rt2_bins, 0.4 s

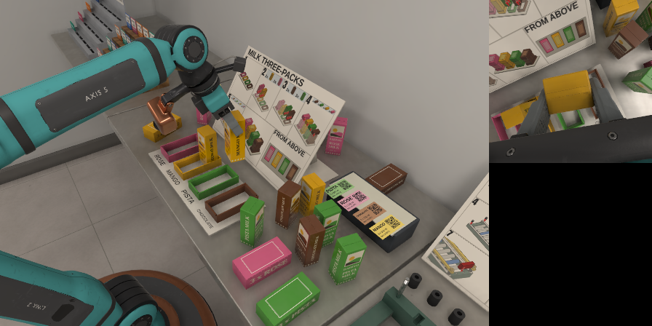R 433 42 233, 45 -10 -89, -20 -98 1, 48. Base. Camera 80 -555 694, 42 64 -64, 84 -54 0

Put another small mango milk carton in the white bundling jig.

0 95 184 112 129 128 153 152 128 128 128
